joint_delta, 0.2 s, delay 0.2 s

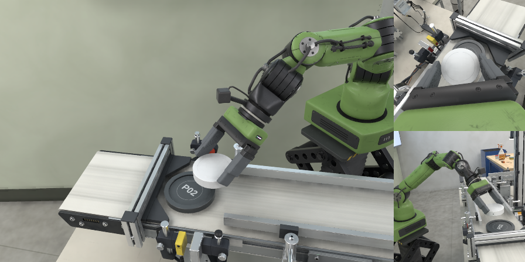R joints 49 52 -71 71 -41 15 -134, 121 -626 81, -5 -74 -67, -100 7 0, 87. Torso joints 171. Camera 614 -922 618, -70 38 -61, 52 85 -7

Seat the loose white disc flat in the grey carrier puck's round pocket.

R555518529434494510515490
